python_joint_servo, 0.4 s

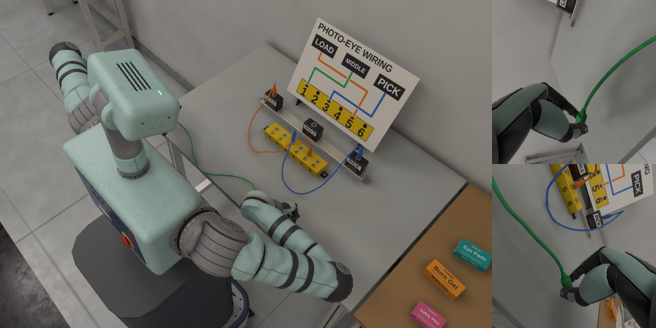R joints 40 51 -78 132 53 -131 127, 333 -207 56, 2 -38 -93, 100 -2 3, 3, tips 12 28 104, 13 50 106, 6 37 56. L joints 30 86 -73 130 28 -81 102, 332 404 55, 1 42 -91, -100 -3 -2, 3, tips 12 -28 104, 13 -50 106, 6 -37 55. Torso joints 345. Base. Camera -157 -516 1212, 39 41 -83, 73 -69 0
right.servo_j([0.700, 0.884, -1.356, 2.301, 0.932, -2.289, 2.221])
right.gripper.move(0.003)
right.move_thumb(0.012, 0.028, 0.104)
right.move_index(0.013, 0.050, 0.106)
right.move_middle(0.006, 0.037, 0.056)
left.servo_j([0.517, 1.506, -1.277, 2.274, 0.493, -1.414, 1.783])
left.gripper.move(0.003)
left.move_thumb(0.012, -0.028, 0.104)
left.move_index(0.013, -0.050, 0.106)
left.move_middle(0.006, -0.037, 0.055)
torso.move(0.345)
base.move(0.000, 0.000, 0.000)

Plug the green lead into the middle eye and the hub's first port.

right.servo_j([0.811, 0.906, -1.226, 2.216, 0.905, -1.897, 2.115])
right.gripper.move(0.000)
right.move_thumb(0.013, 0.039, 0.101)
right.move_index(0.015, 0.038, 0.102)
right.move_middle(0.006, 0.038, 0.053)
left.servo_j([0.647, 1.467, -1.210, 2.278, 0.660, -1.270, 1.824])
left.gripper.move(0.000)
left.move_thumb(0.014, -0.041, 0.101)
left.move_index(0.015, -0.038, 0.102)
left.move_middle(0.006, -0.038, 0.053)
